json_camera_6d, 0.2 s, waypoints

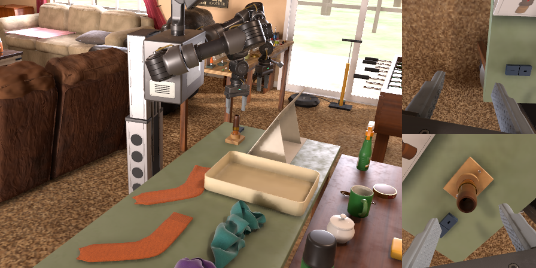R 167 -117 1972, -3 92 40, -89 16 -44, 75. L 321 -244 2153, -3 92 39, -62 29 -73, 60. Base. Camera 819, 3 -92 -39
{"right": {"position": [0.167, -0.117, 1.972], "rotation": [0.463, 0.362, -0.809, -0.886, 0.161, -0.435], "gripper": 0.075}, "left": {"position": [0.321, -0.244, 2.153], "rotation": [0.783, 0.265, -0.562, -0.621, 0.286, -0.730], "gripper": 0.060}, "base": [0.000, 0.000, 0.000]}

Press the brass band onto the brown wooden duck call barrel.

{"right": {"position": [0.152, -0.159, 1.986], "rotation": [0.464, 0.359, -0.810, -0.885, 0.156, -0.438], "gripper": 0.096}, "left": {"position": [0.321, -0.245, 2.154], "rotation": [0.783, 0.265, -0.562, -0.621, 0.286, -0.730], "gripper": 0.060}, "base": [0.000, 0.000, 0.000]}
